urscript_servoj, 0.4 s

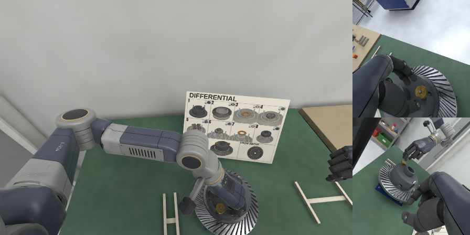R joints 84 82 -94 57 133 -114 -119, 325 -452 228, -5 33 -94, -17 93 33, 5, tips 15 32 124, 16 61 125, 7 43 74, -10 41 66, -21 39 60. L joints 8 71 -92 107 80 -58 -15, 246 -122 183, 1 1 -100, 36 93 1, 30, tips 15 -26 123, 24 -71 125, 6 -71 124, -10 -41 66, -21 -39 59. Torso joints 694. Base. Camera 112 3 704, 67 4 -74, 5 -100 0
servoj([1.4716, 1.4349, -1.6421, 1.0022, 2.3273, -1.9912, -2.0795]) # right
rq_move(241) # right
set_thumb([0.015, 0.032, 0.124]) # right
set_index([0.016, 0.061, 0.125]) # right
set_middle([0.007, 0.043, 0.074]) # right
set_ring([-0.010, 0.041, 0.066]) # right
set_little([-0.021, 0.039, 0.060]) # right
servoj([0.1443, 1.2422, -1.6109, 1.8596, 1.3982, -1.0087, -0.2691]) # left
rq_move(176) # left
set_thumb([0.015, -0.026, 0.123]) # left
set_index([0.024, -0.071, 0.125]) # left
set_middle([0.006, -0.071, 0.124]) # left
set_ring([-0.010, -0.041, 0.066]) # left
set_little([-0.021, -0.039, 0.059]) # left
set_torso([0.694])
set_base([0.000, 0.000, 0.0000])

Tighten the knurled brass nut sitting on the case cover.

servoj([1.4697, 1.4350, -1.6422, 0.9998, 2.3270, -1.9916, -2.0798]) # right
set_index([0.015, 0.061, 0.125]) # right
set_middle([0.007, 0.043, 0.075]) # right
servoj([0.1776, 1.1405, -1.6610, 1.9449, 1.0587, -1.0047, 0.1276]) # left
rq_move(157) # left
set_thumb([0.015, -0.021, 0.124]) # left
set_index([0.023, -0.073, 0.126]) # left
set_middle([0.006, -0.073, 0.125]) # left
set_little([-0.021, -0.039, 0.060]) # left
